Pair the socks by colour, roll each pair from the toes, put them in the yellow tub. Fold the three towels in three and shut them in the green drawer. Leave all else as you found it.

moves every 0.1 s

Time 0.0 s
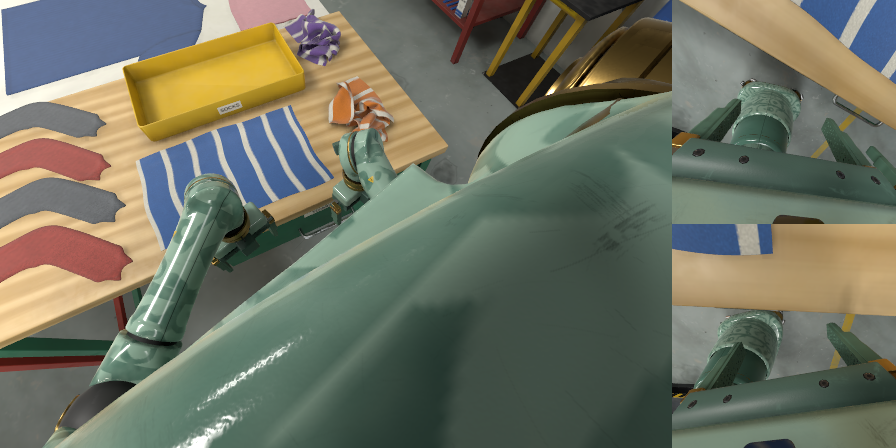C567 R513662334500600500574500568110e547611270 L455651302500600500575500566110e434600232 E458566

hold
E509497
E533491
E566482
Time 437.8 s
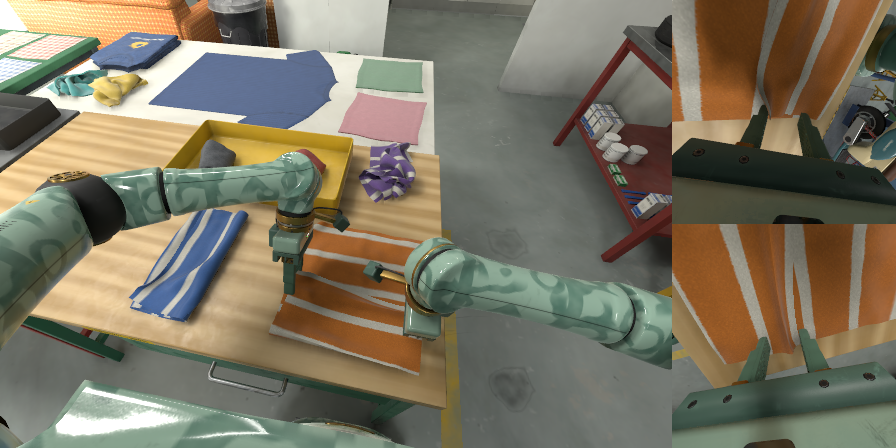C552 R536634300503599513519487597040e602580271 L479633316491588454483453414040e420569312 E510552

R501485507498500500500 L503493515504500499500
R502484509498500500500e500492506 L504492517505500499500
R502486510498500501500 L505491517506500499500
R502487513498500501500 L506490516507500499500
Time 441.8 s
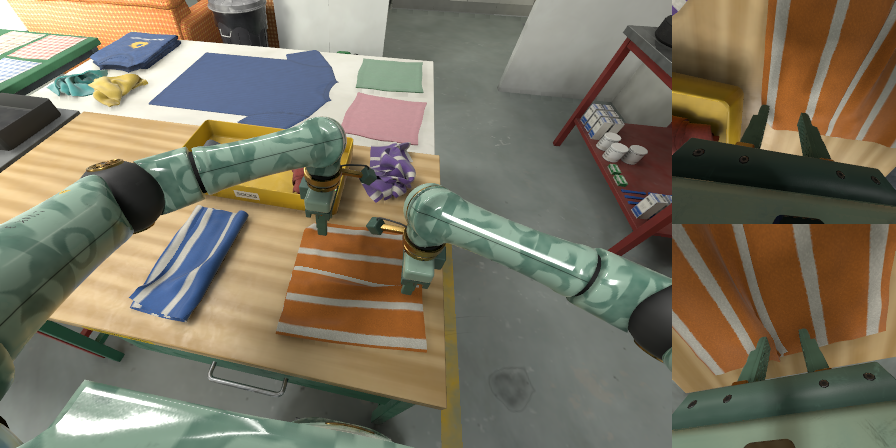C552 R538636319501600500520500598040e595578277 L495628350500600499478499402040e433568315 E510552

R507489522501502500500 L502508502502501500500
R506493521 L502507502
R505498520501501500500 L501507501
R505501519 L501506501
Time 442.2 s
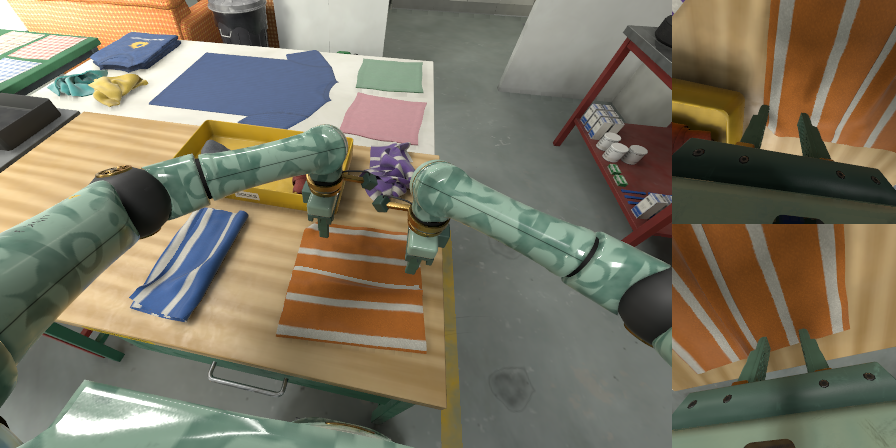C552 R541633330501600500523500597040e593576280 L496632351500600501477500403040e434569314 E510552

R504502518 L501506501
R504503516 L500505500
R504503514 L500504500
R503503511 L500503500
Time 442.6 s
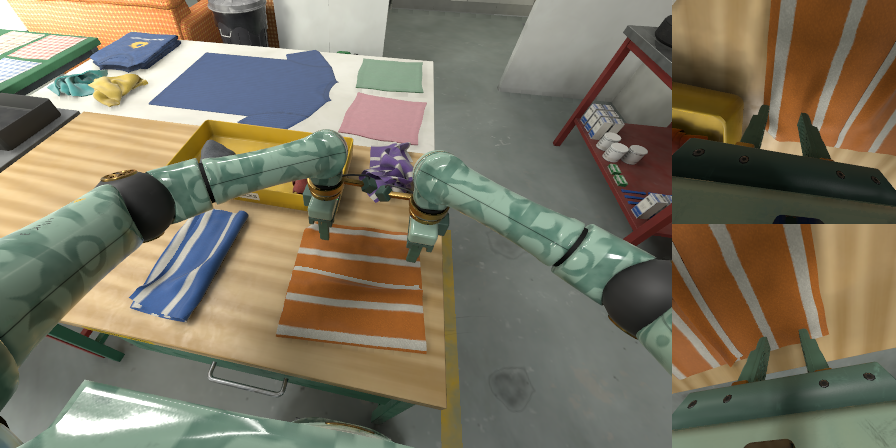C552 R543635338501600500523500597040e589576283 L497634351500600501477500403040e435571314 E510552

R502502508 L500502500
R501501504
hold
hold
hold
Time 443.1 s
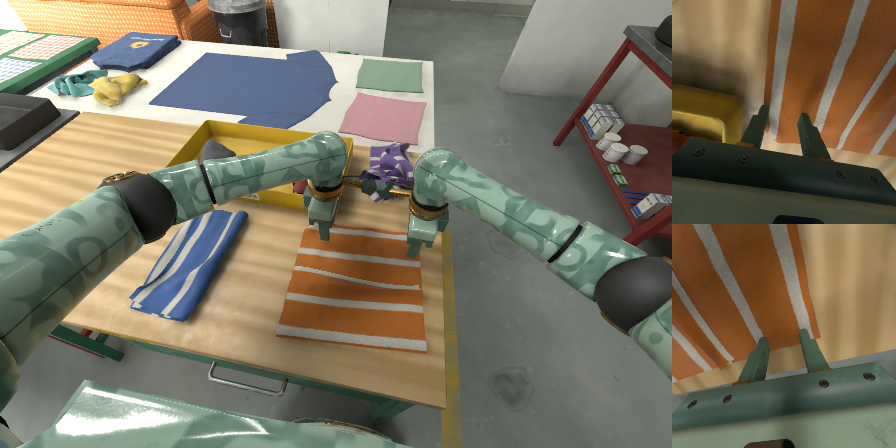C552 R544635340501600501523499597040e588576283 L497635352500600501477501403040e435571313 E510552

hold
R500501503500498500500 L501501500500498500500
R500501507500497500500 L501502501500497500500
R500502510500496500500 L501502501500496500500
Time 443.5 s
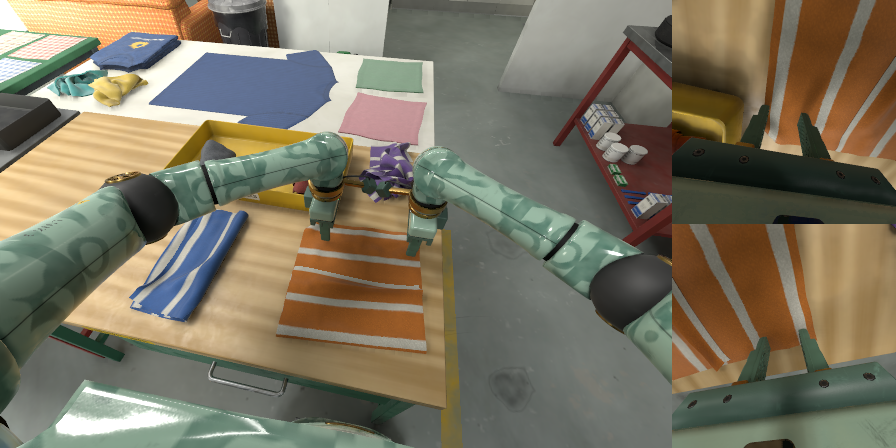C552 R544636342501600501520499598040e587576284 L497636352499600501480500402040e436571313 E510552

R500503510500496500500 L501502501500496499500
R500503506500497500500 L501503500
R500503503 L500504500500499500500
R500504501 L500504500
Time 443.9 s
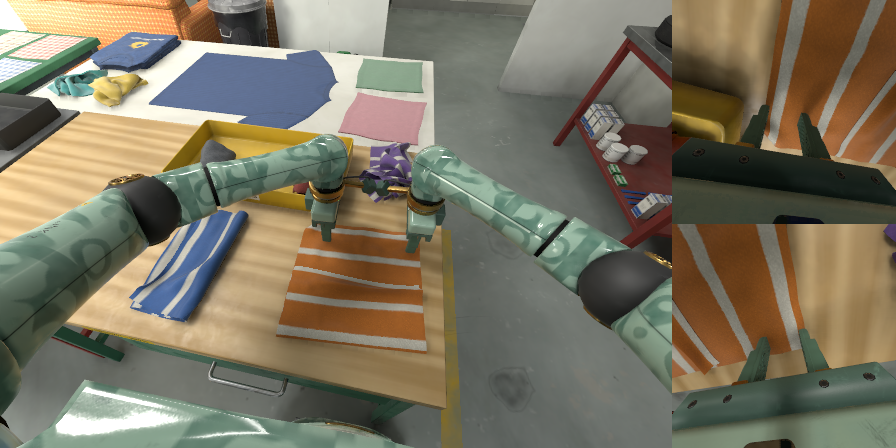C552 R544638345501600500516500599040e584575285 L497637352500600500483500401040e437572313 E510552

R500504500 L500505500
R500504500 L500505499
R500504500 L500503499
L500502499
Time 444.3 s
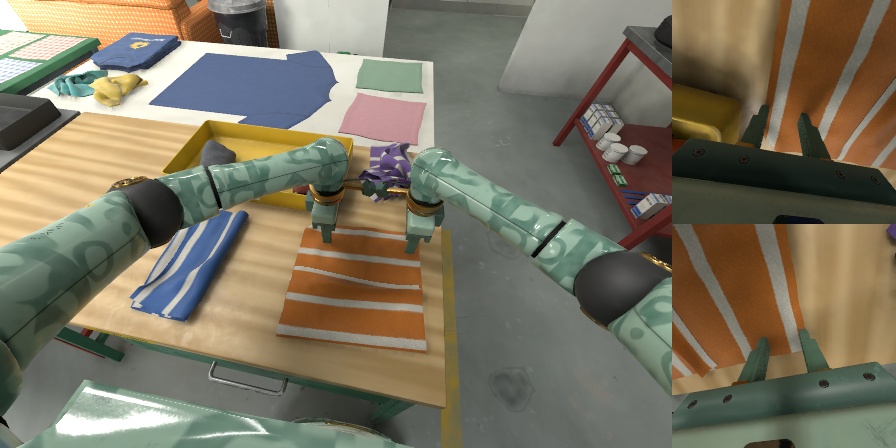C552 R544639345501600500516500599040e583576286 L497639353500600501483501401040e437573313 E510552

hold
L500502500
hold
R500503499501500500490 L500502500500499500490
R500503497501500500490 L500502498500499500490
R500503496500500500494 L499502496500500500490
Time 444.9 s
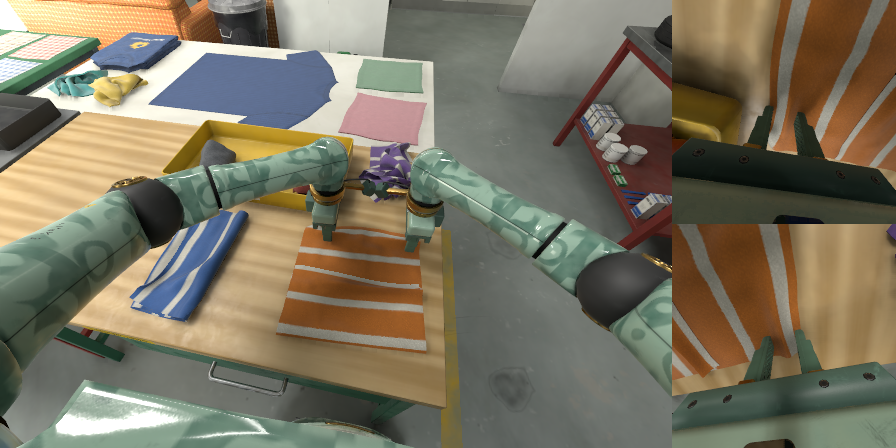C552 R544639345501600501516499599030e584576285 L497639352500600501484501401030e437573313 E510552

L499502497500500500497
hold
hold
hold
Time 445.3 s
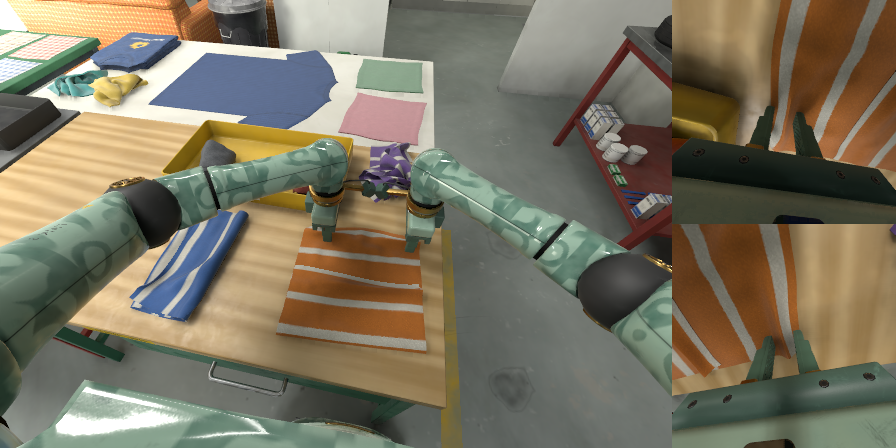C552 R544639344501600501516499599026e584576285 L497639352500600501484501401027e436573313 E510552

hold
hold
R500503497500500500490 L499502497500500500490
R499503495500500500490 L499502495500500500490
R499503496500500499497 L499502497500500500497
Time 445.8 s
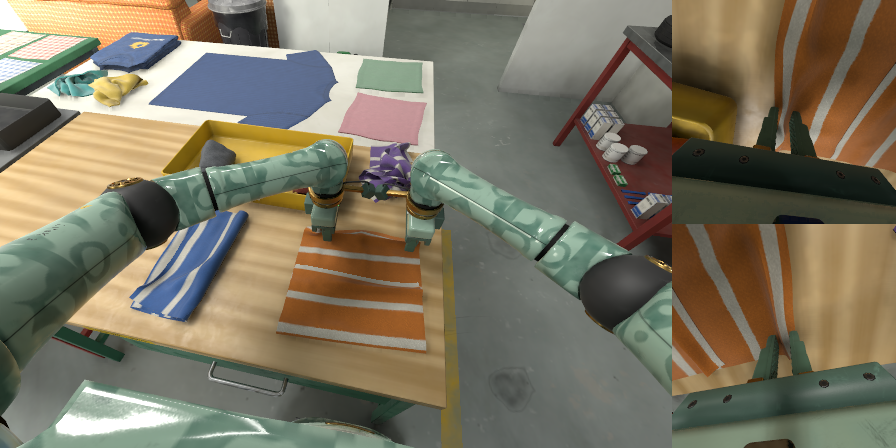C552 R543639343501600501516499599016e585576285 L497639351500600501484501401017e436573313 E510552

hold
R500503499500500500500
hold
hold
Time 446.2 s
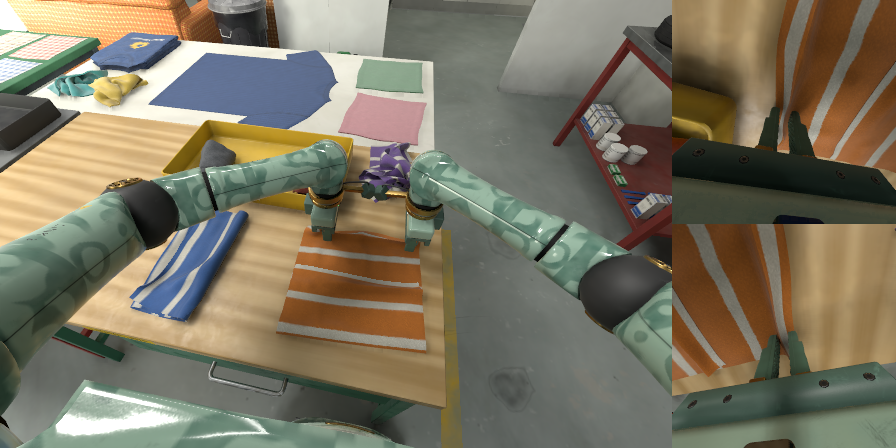C552 R543639343501600501516499599013e584577285 L497639351500600501484501401014e435573313 E510552

hold
hold
R500503497500500500493 L499502497500500501493
R500503495500500500493 L499502495500500501493
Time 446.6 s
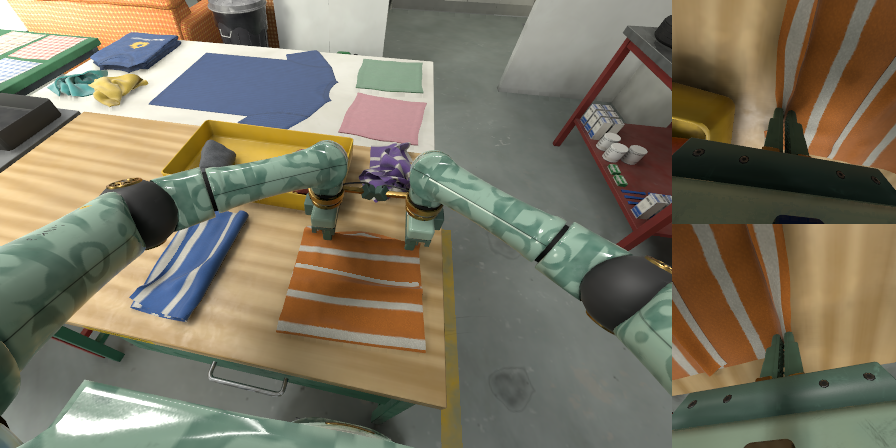C552 R543639343501600501516499599003e585577284 L497639350500600501484501401004e435573313 E510552

hold
R500503498500500500495 L500502499499500500495
hold
hold
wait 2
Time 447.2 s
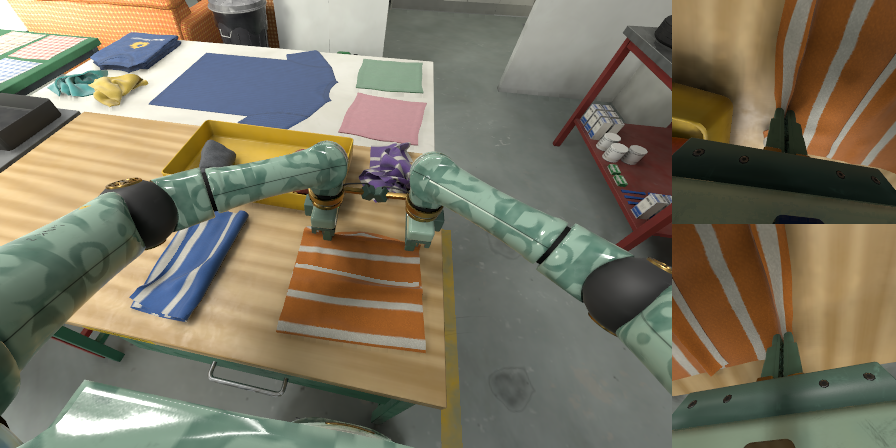C552 R543639342501600502516498599002e585577284 L497639350500600501484501401002e435573313 E510552

R500498497 L499497498501501500500
R500491496500500500500 L499490497
R499484495502500500500 L499484495501500499500
R499482492502500500500 L500481493502500499500
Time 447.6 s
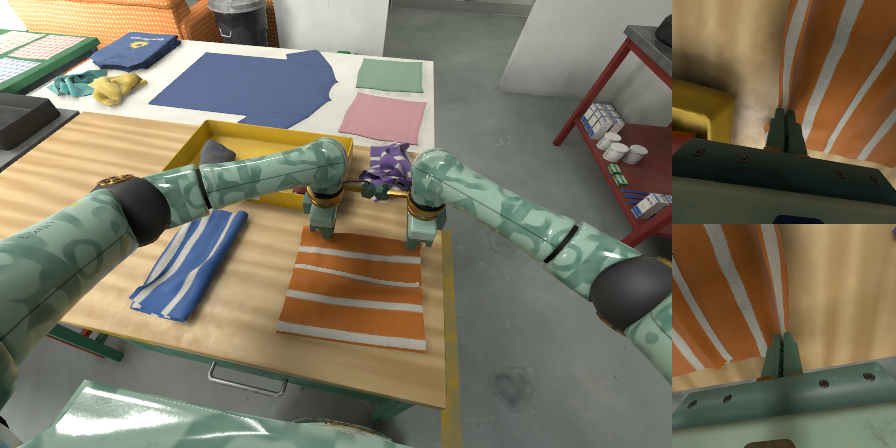C552 R543635341501600503516497599002e588576283 L496635348500600502483502401002e432571313 E510552

R499482490502500500500 L499481492503500500500
R499482490503500499500 L499482491503500500500
R499484489504500499500 L499484490504500499500
R498486487504500499500 L498486488504500500500
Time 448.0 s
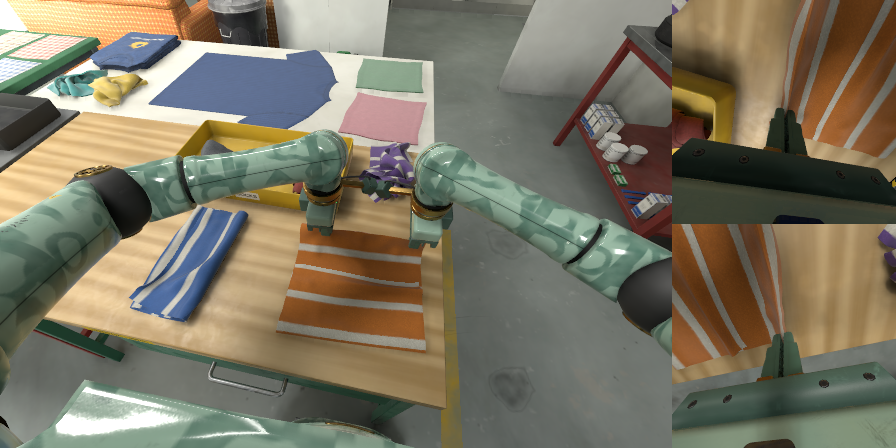C552 R542627336502600508516492598002e593573282 L496627344501600508484508402002e427568314 E510552

R498486485505500499500 L498486485505500499500
R498487482507500499500 L498487482507500499500
R497488479508500499500 L497488480508500499500
R497490478509500499500 L497490478509500499500
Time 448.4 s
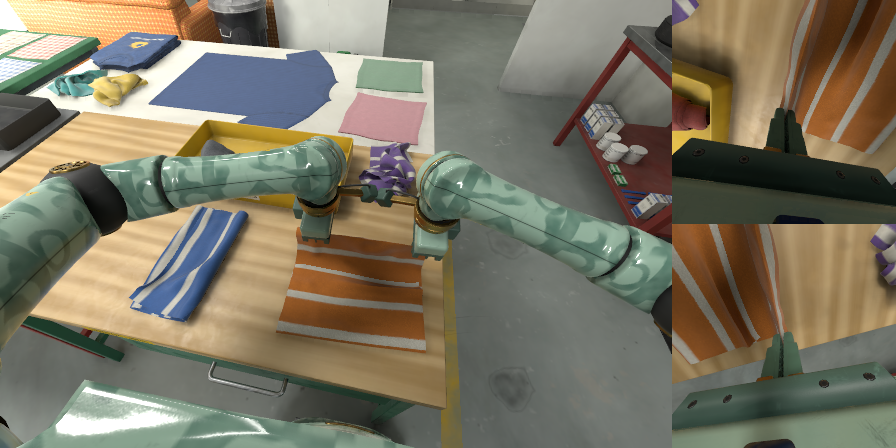C552 R541621329504598519516481597002e599572279 L495621337503598519484519403002e422566313 E510552

R497493479509500498500 L497493478509500499500
R498497479509500498500 L498496479509500499500
R498501480510500498500 L497501479510500499500
R498505479511500498500e504514487 L497505479511500499500
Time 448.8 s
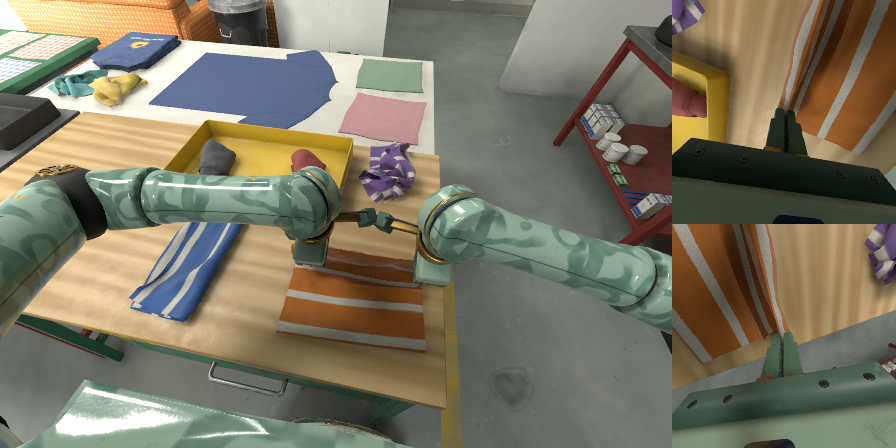C552 R540620319506594533515466593002e604574275 L493620328505594533484533407002e418567312 E510552

R497507479511500498500 L497507480512500498500
R497509480512500498500 L497509480512500498500
R497510483512500498500 L498510482511500499500
R498510485511500498500 L499510484511500499500
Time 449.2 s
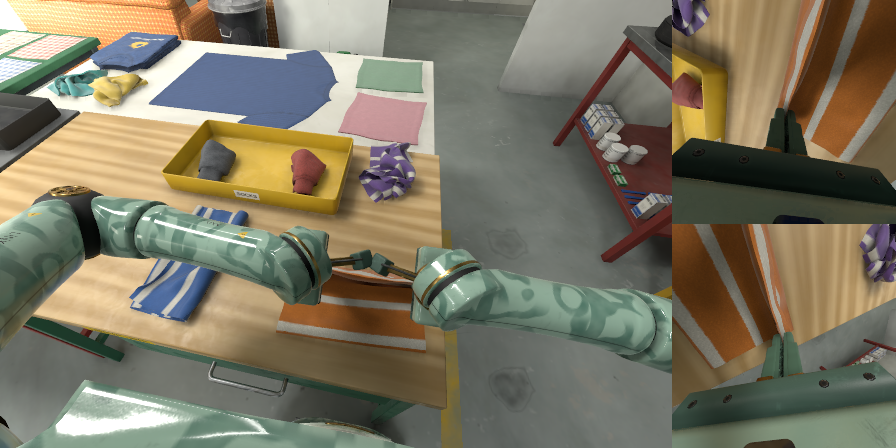C552 R539624311509586549514450585002e604581269 L492623319508587549486550414002e417574308 E510552

R499510486510500498500 L498510486510500498500
R498511487510500498500 L498512487510500498500
R498512488510500498500 L498512488510500499500
R498511489509500499500 L499511490509500499500
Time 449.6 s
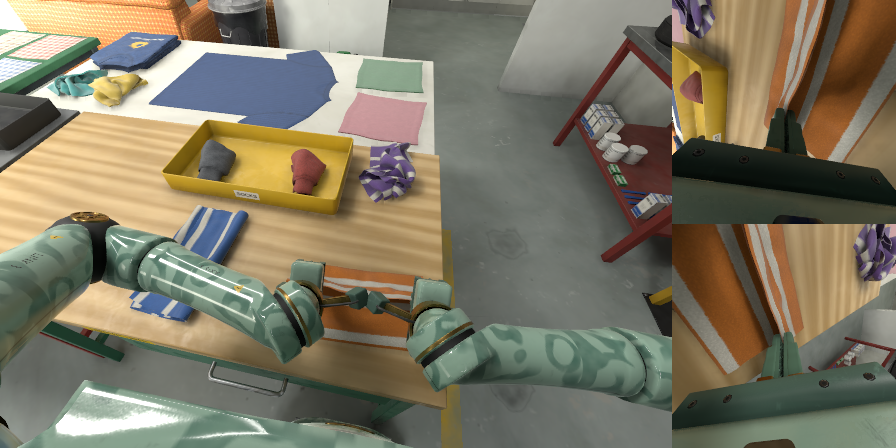C552 R538629305512578562513437577002e604587263 L492628313510578562487563423002e418581304 E510552

R499509492507500499500 L499510492507500499500
R500508494505500499500 L499507494506500499500
L500503497
R500501499501500500500 L500501499
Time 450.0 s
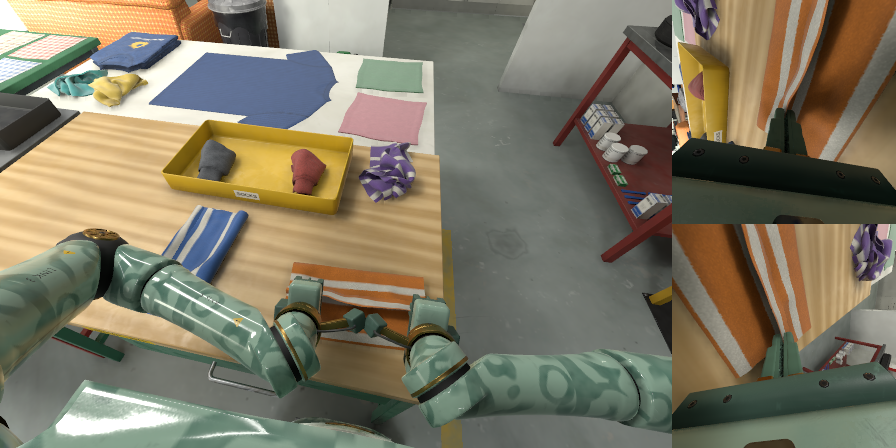C552 R538632303512573568512431572002e603590260 L491631311511572568489569429002e418585301 E510552

hold
hold
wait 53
R499500498499500500500 L500500498499500500500
R499501497498500500500 L500501497498500501500
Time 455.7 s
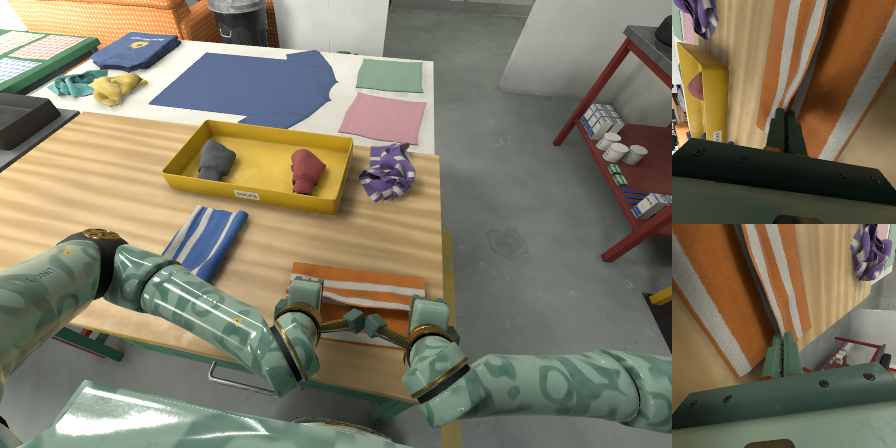C552 R538632302512573567512432572002e603590260 L491632311511573568488568428002e418585301 E510552

R499501496497500500500 L499501496497500501500
R500501495496500501500 L499500496496500500500
R500500495496500501500 L499501495496500500500
R499501495496500501500 L500501496496500501500
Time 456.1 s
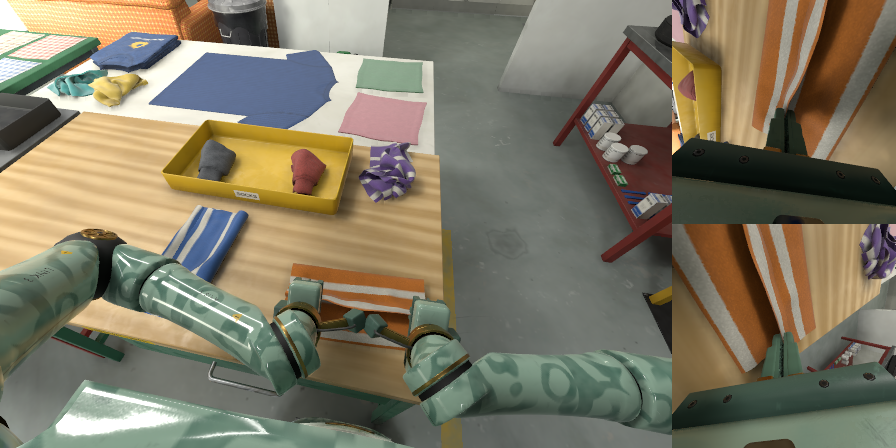C552 R538632300512577563513436576002e603590260 L491632309510577563488564424002e418585301 E510552

R499501496497500500500 L500501496497500501500
R500500497498500500500 L500500497498500500500
hold
hold
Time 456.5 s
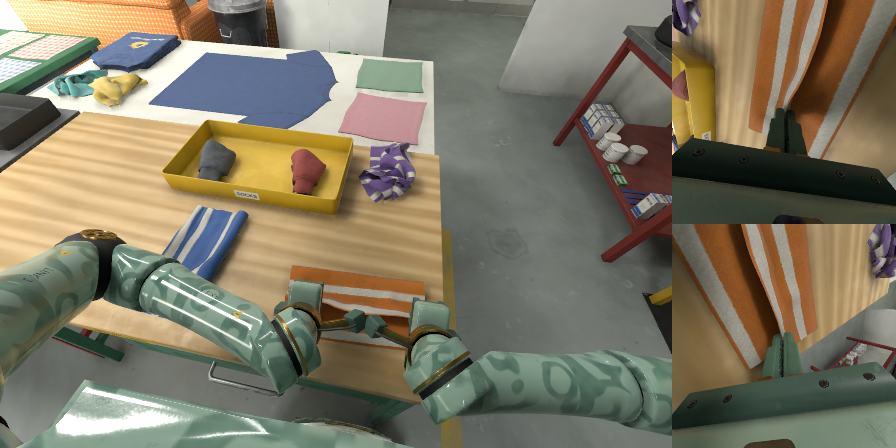C552 R537633299511579561513438578002e603590259 L491632308510579561487561422002e418585301 E510552

hold
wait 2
R500500500500500500520 L500500500500500500520
hold
hold
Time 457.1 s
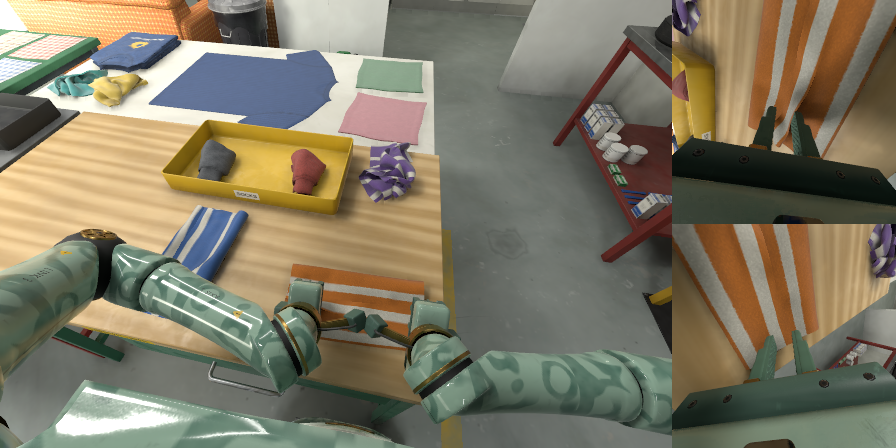C552 R538633299511579560513439578022e603590260 L491633308510579561487561422022e418585301 E510552

hold
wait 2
R499499496496500501500 L499499496496500501500
R499498492492500501500 L499498492492500501500
R499497491490500501500 L499497491490500501500
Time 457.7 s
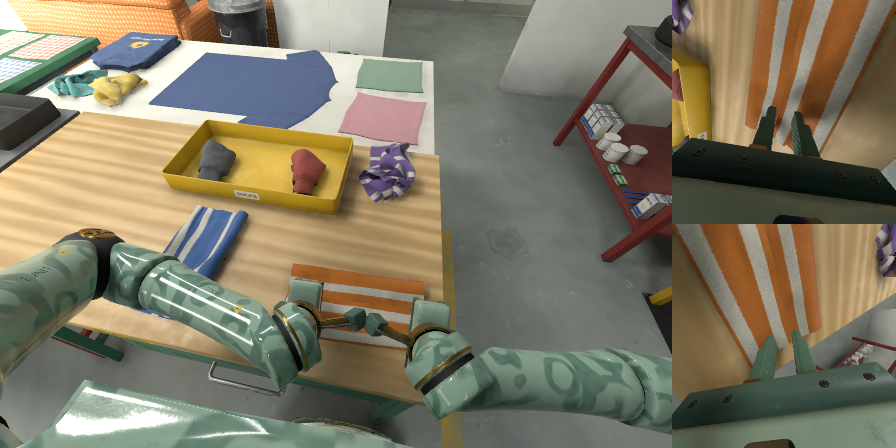C552 R537632298510582556513443581022e603590259 L491632306509583556487557419022e418585301 E510552

R498496491489500502500e501495506 L499496491489500502500
R499494493489500502500 L499495492489500502500
R499493496489500502500 L499493495489500502500
R500490498489500502500 L499490498489500502500
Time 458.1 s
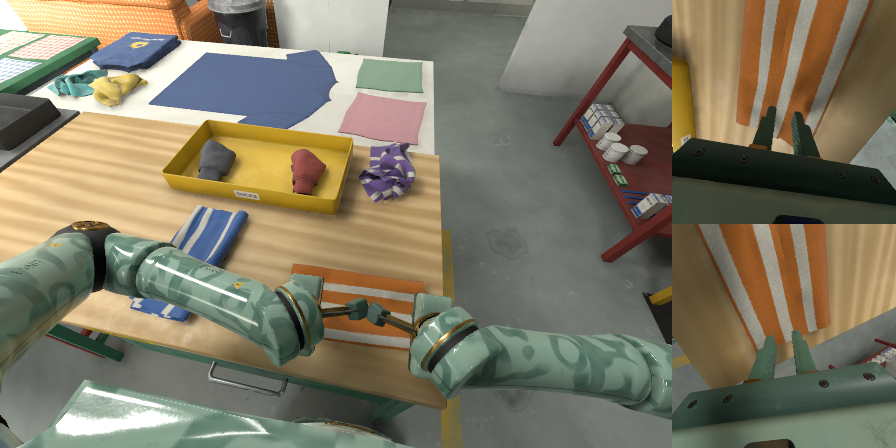C552 R537630295508591541515458590022e604588262 L490630303506591541485542410022e418582303 E510552

R500487499489500502500 L500487499489500502500
R500484499489500502500 L500484499489500502500
R500482500489500501500 L500482499489500501500
R500482500489500501500 L500481500489500501500
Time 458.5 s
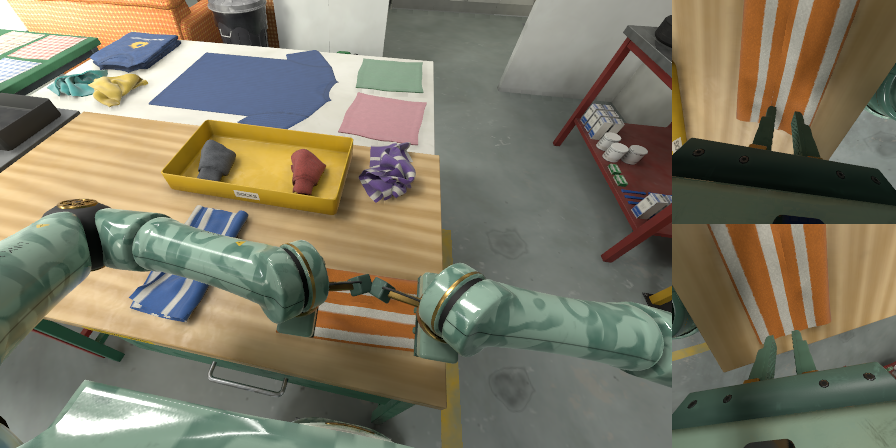C552 R537623294505597526516474595022e604582268 L490623303504597525484526405022e418576307 E510552

R499483500490500502500 L500483501490500502500
R500485501492500501500 L500486501493499502500
R500489501495500501500 L500489501495500501500
R500494500 L500494500
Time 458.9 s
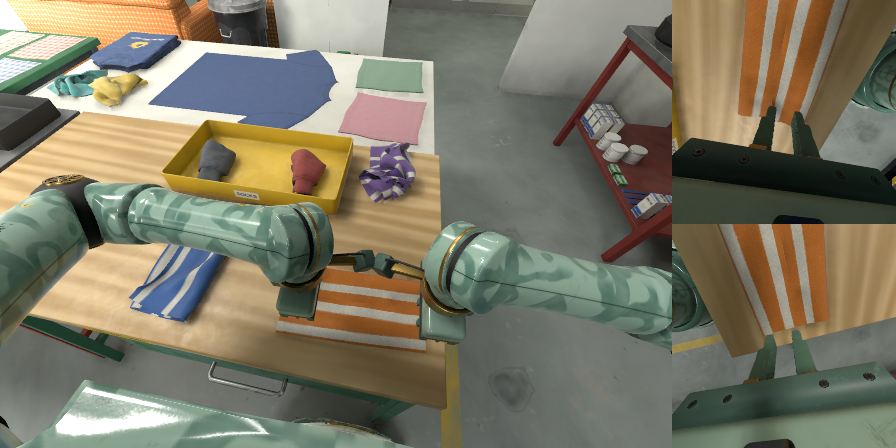C552 R537617295503599514516486598022e605575273 L490617303502599514484514402022e418569311 E510552

R500498499499500500500 L500498500499500500500
hold
R500500500
R500500501 L499500501500500500478
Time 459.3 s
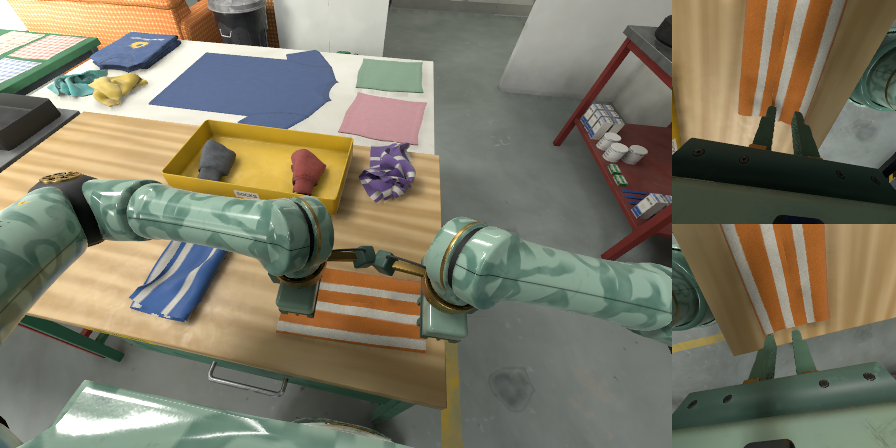C552 R537617295503599513516487598022e605575273 L490616303502599513484513402022e418569311 E510552

R500503506499500500500 L498503505499500500500
R500506512497500500500 L496506510497500500500
R500508518495500501500 L495508514495500501500
R499510520495500501500e493509500 L494510515495500501500
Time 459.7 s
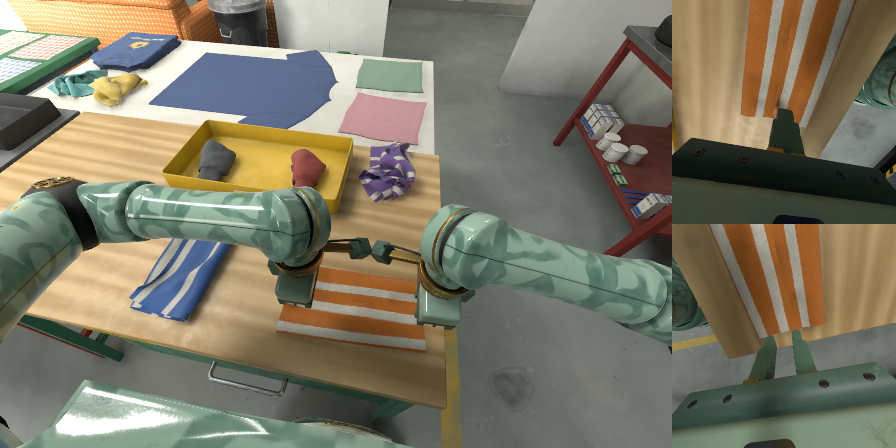C552 R537619300502600508516491598022e603576274 L489619307501600508483509402000e416570310 E510552

R499511520496500501500e491510500 L494511516496500500500
R500511519496500501500 L494511516496500500500
R500511517496500501500 L495511514496500501500
R500512515497500500500 L496512512497500501500
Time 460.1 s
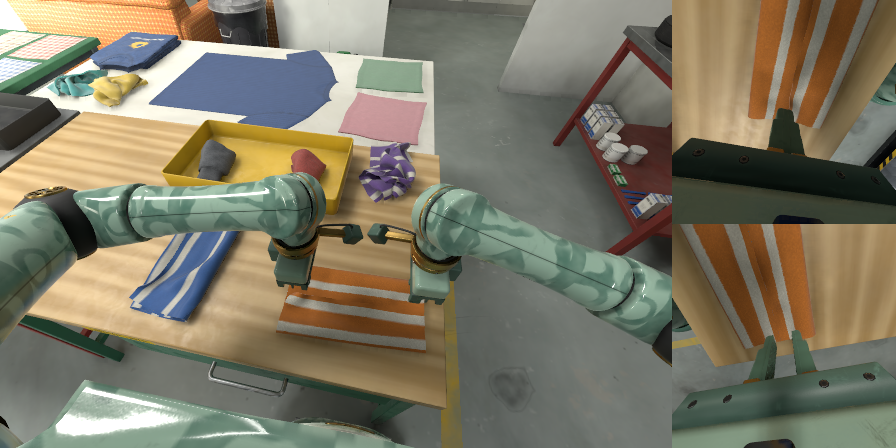C552 R537624308501600501516499599022e599579274 L486624314500600501483501401000e414572308 E510552

R500512510 L498512508498500500500
R500511505500500500500 L498511505
R501511502 L499511502
R501512502 L500512502
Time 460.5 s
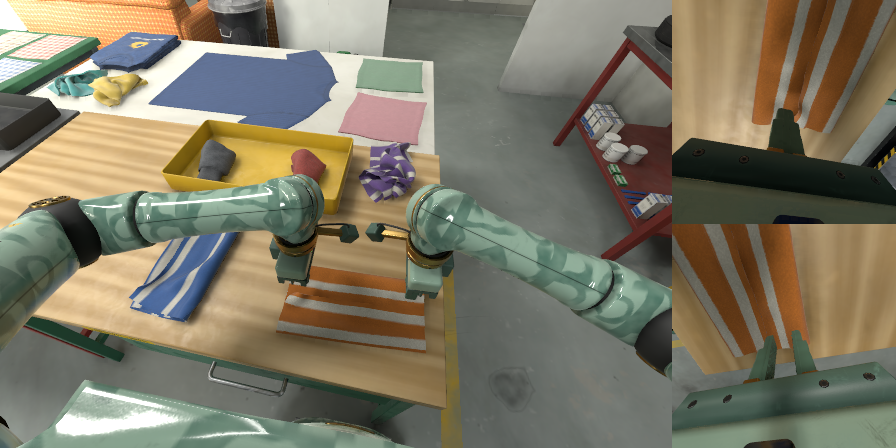C552 R537630312501600499516500599022e597582274 L485630317500600499483499401000e414575306 E510552

R500513502 L500512502
R500512501 L499512501
R500511500 L499511501
R500510500 L500510500
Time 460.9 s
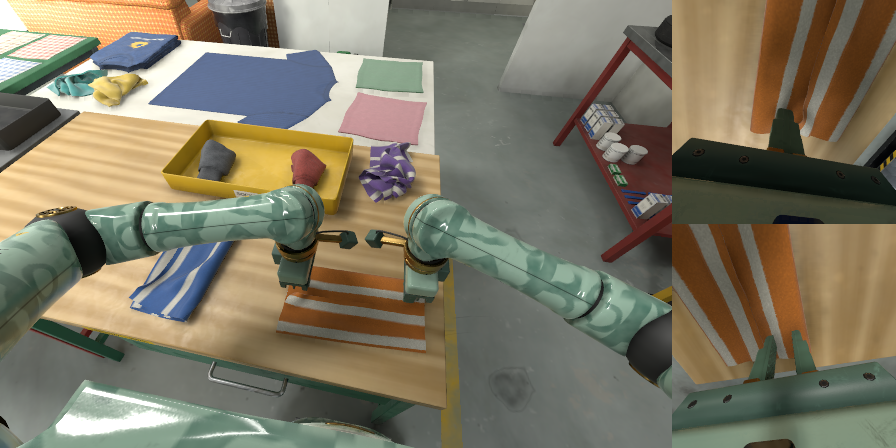C552 R537636312501600499516500599022e596585272 L485635318500600499483499401000e414578304 E510552

R500508501e497508495 L500508500
R500506500 L500505500
hold
R500502500 L500501500
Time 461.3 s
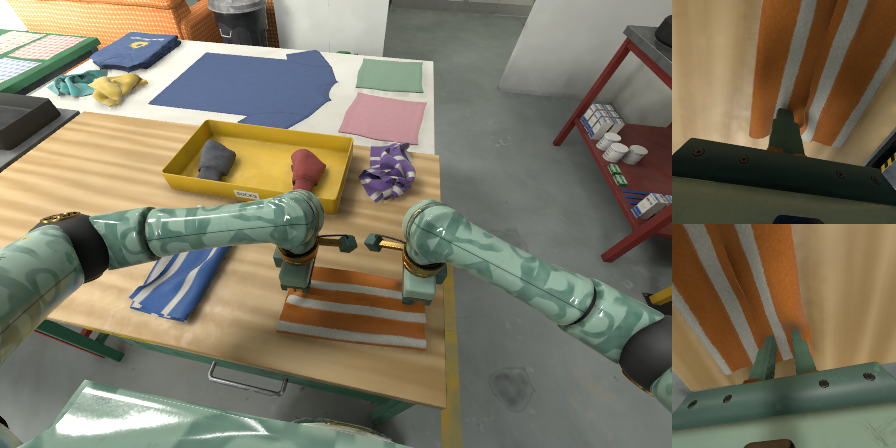C552 R537638312501600500516500599022e595587271 L485637318500600500484500401000e414579304 E510552

hold
hold
L499499498
L499499496
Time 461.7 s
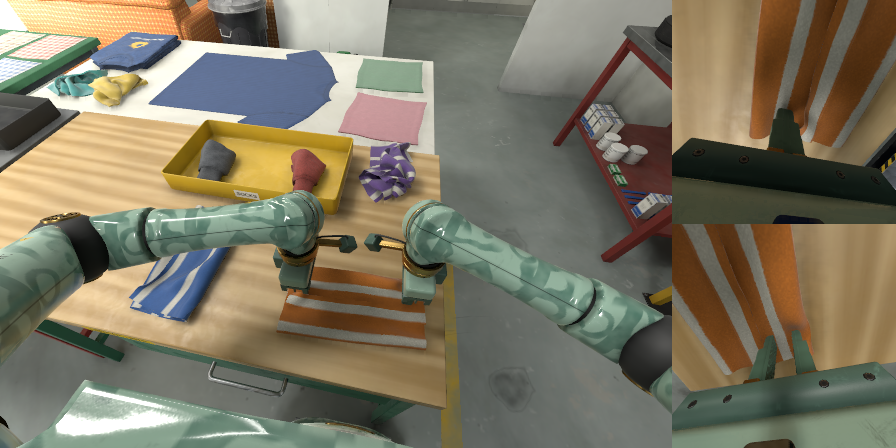C552 R537638313501600500516500599022e595587271 L485638318500600500484500401000e414579303 E510552

L499499494
R500502500 L499499493
L498499492
L498499491
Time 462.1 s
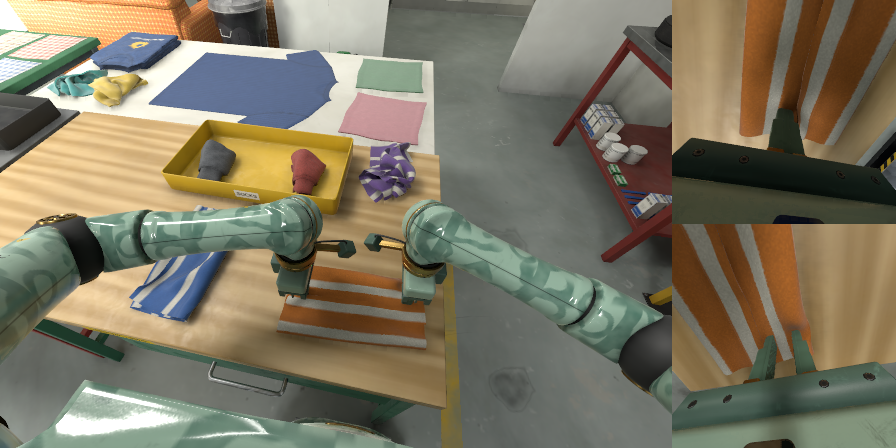C552 R537638313501600500516500599022e595587271 L484637315500600500484500401000e413579303 E510552

L499500491e499504496
L499500490
L500499489
L499500490
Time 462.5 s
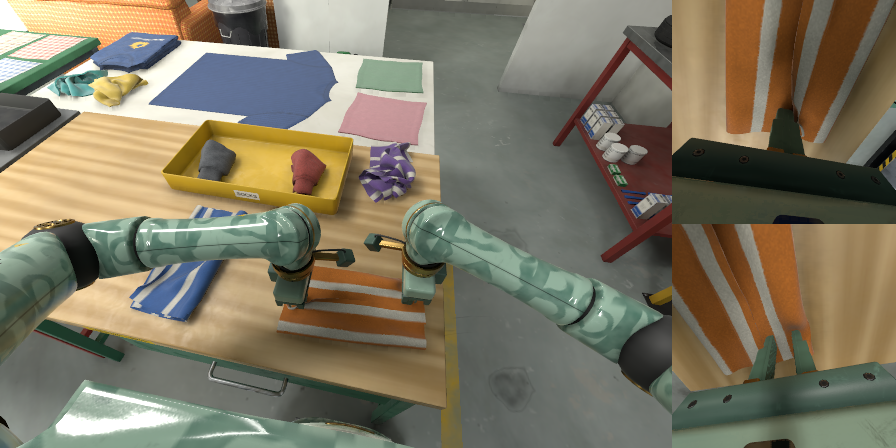C552 R537638313501600500516500599022e595587271 L484637310500600500484500401000e412581302 E510552

L499500490
L499500491
L499500491
L499500491
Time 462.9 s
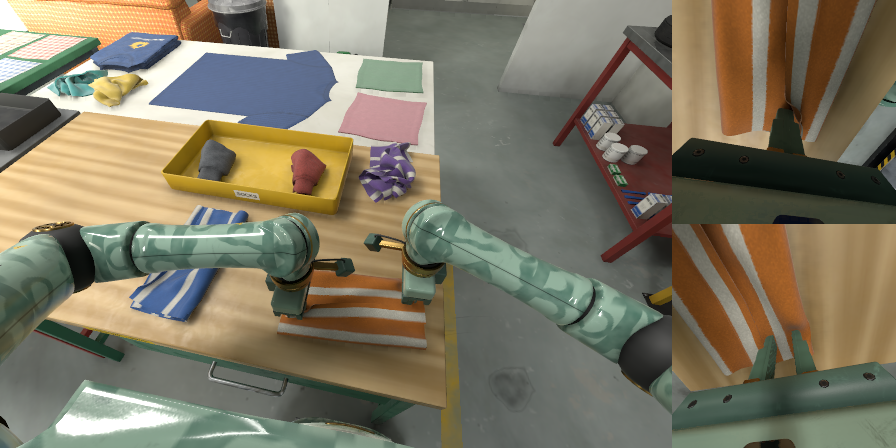C552 R537638313501600500516500599022e595587271 L484637306500600500483500401000e411581301 E510552

L500500492
L500500493
L500500494
L500500496
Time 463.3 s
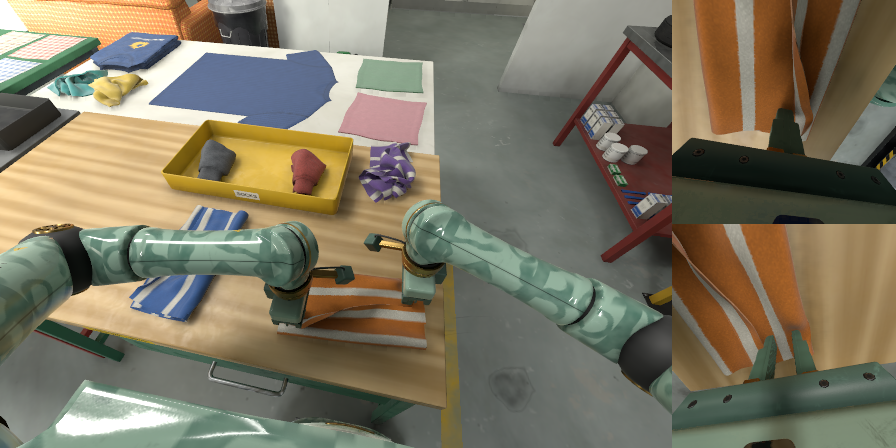C552 R537638313501600500516500599022e595587271 L483637303500600500484500401000e411582300 E510552

hold
hold
L500499500
hold
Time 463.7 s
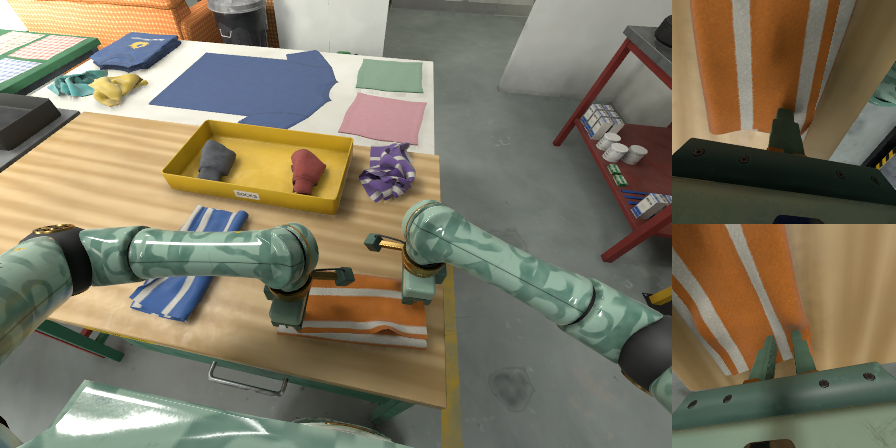C552 R537638313501600500516500599022e595587271 L483637302500600500484500401000e411582300 E510552

hold
L498500499
R500501499 L495500498
R500499499 L493499497
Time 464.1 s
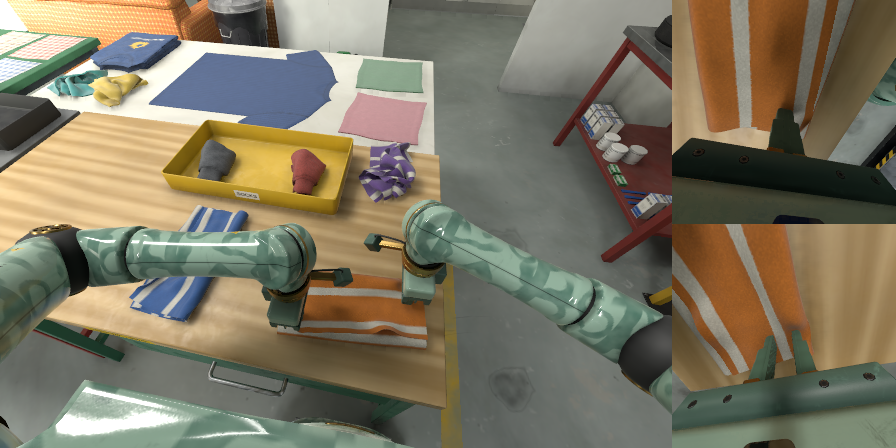C552 R537638313501600500516500599022e595587271 L482637302500600500484500401000e410581300 E510552

R500497500 L492498497
R501495500 L491498496
R501492500 L490497496
R502488501 L489495495
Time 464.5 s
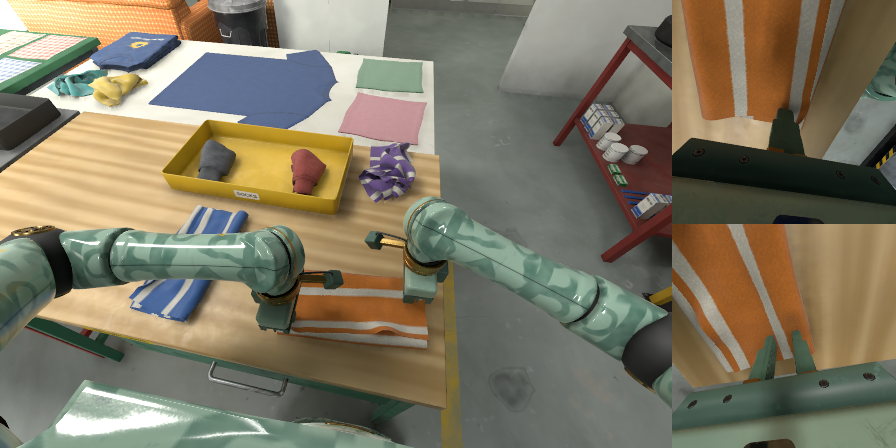C552 R537636313501600500516500599022e595586271 L479637301500600500484500401000e406580298 E510552

R503485501 L489493496
R505483502500501500500 L489491498
R506482504500502500500 L489488501500499500500
R509481506502504500500 L488484507502496500500
